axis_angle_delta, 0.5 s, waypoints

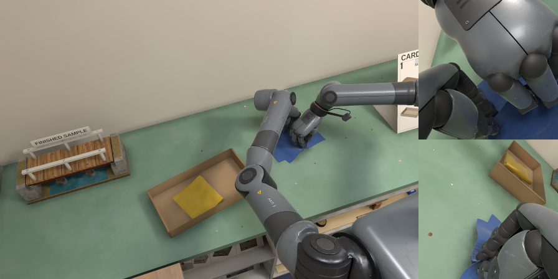R 559 -91 30, 0 0 -100, -10 100 0, 0, tips 16 34 123, 24 48 124, 6 48 124, -13 48 121. L 648 -83 30, 1 0 -100, -10 99 0, 0, tips 16 -37 125, 24 -52 125, 6 -52 126, -13 -48 121. Camera -50 464 1027, 60 -19 -77, -38 -92 -7

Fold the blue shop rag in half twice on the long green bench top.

right position: 0.0 0.0 1.5; thumb: 0.2 1.2 -0.4; index: -0.1 -0.8 -0.4; middle: 0.0 -0.4 -0.2; ring: 0.0 0.0 0.0
left position: 0.0 0.0 1.5; thumb: 0.2 -2.3 -0.8; index: -0.1 1.3 -0.5; middle: 0.0 0.7 -0.3; ring: 0.0 0.0 0.0
